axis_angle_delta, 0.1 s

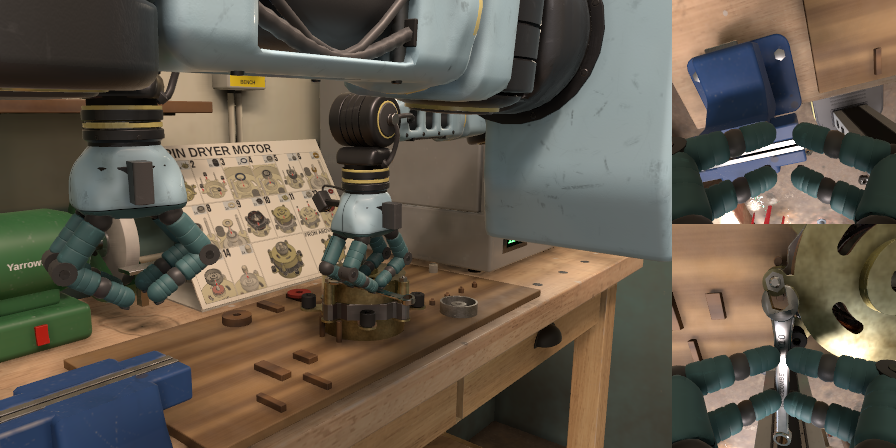R 340 0 92, 0 -2 -100, -4 -100 2, 3, tips 19 -10 110, 19 9 107, -19 7 107, -19 -10 110. L 303 338 163, 0 0 -100, -25 -97 0, 10, tips 19 13 109, 19 -13 109, -19 -13 109, -19 13 109. Base. Camera -135 573 318, 67 -72 -18, -74 -68 0

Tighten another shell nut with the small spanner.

right position: 0.1 -0.2 -0.1; rotation: -0.11 -0.03 0.99 1.9; gripper: 0.0; thumb: 0.0 0.6 -0.4; index: 0.0 -0.8 -0.4; middle: 0.0 -0.7 -0.5; ring: 0.0 1.1 -0.9
left position: 0.1 0.0 0.0; rotation: 0.48 0.88 0.00 0.1; gripper: 0.9; thumb: 0.0 0.0 0.0; index: 0.0 0.0 0.0; middle: 0.0 0.1 -0.1; ring: 0.0 -0.1 0.0
base: 0.0 0.0 0.0
